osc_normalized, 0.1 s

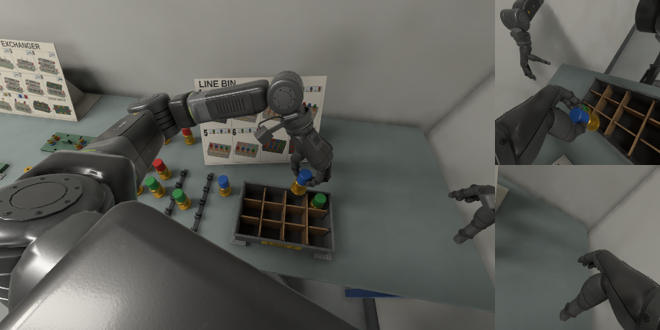R 427 -330 1025, 0 0 -100, 100 1 0, 96, tips 15 -12 123, 21 106 124, 4 106 125, -13 107 122, -28 104 102. L 353 25 1037, -1 2 -100, 17 99 1, 24, tips 15 -29 124, 23 -67 125, 5 -68 124, -10 -43 56, -22 -42 51. Base. Head 28 56. Camera 55 31 1475, 49 26 -83, 47 -88 0

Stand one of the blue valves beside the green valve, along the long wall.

[0.000, 0.000, 0.000, 0.000, 0.000, 0.000, -1.00, 0.000, 0.000, 0.000, 0.000, 0.000, 0.000, 0.000, 0.000, 0.000, 0.000, 0.000, 0.000, 0.000, 0.000, 0.000, 0.001, -0.004, -0.034, 0.000, -0.001, -0.006, 0.82, 0.000, 0.000, 0.000, 0.000, 0.000, 0.000, 0.000, 0.000, 0.000, 0.000, 0.000, 0.000, 0.000, 0.000, 0.000, 0.000, 0.000, 0.000, 0.000, 0.000]
